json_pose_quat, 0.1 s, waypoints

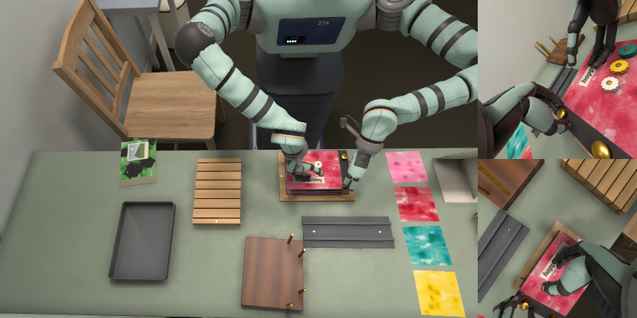R 549 -1 91, 18 80 -57, -13 -55 -82, 36, tips 13 15 105, 20 63 105, 5 64 105. L 551 100 72, -1 0 -100, -95 31 1, 25, tips 13 -21 104, 20 -58 105, 5 -58 105. Base. Camera 892 -164 883, -45 -6 -89, -2 100 -5
{"right": {"position": [0.549, -0.001, 0.091], "rotation": [0.462, -0.880, 0.098, -0.050], "gripper": 0.036, "thumb": [0.013, 0.015, 0.105], "index": [0.020, 0.063, 0.105], "middle": [0.005, 0.064, 0.105]}, "left": {"position": [0.551, 0.100, 0.072], "rotation": [0.004, 0.589, -0.808, -0.001], "gripper": 0.025, "thumb": [0.013, -0.021, 0.104], "index": [0.020, -0.058, 0.105], "middle": [0.005, -0.058, 0.105]}, "base": [0.000, 0.000, 0.000]}

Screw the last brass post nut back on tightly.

{"right": {"position": [0.549, -0.002, 0.088], "rotation": [0.464, -0.879, 0.098, -0.051], "gripper": 0.039, "index": [0.020, 0.064, 0.105], "middle": [0.006, 0.071, 0.106]}, "left": {"position": [0.553, 0.098, 0.072], "rotation": [0.001, 0.834, -0.551, 0.001], "gripper": 0.009, "thumb": [0.013, -0.029, 0.104], "index": [0.020, -0.050, 0.105], "middle": [0.005, -0.049, 0.105]}}
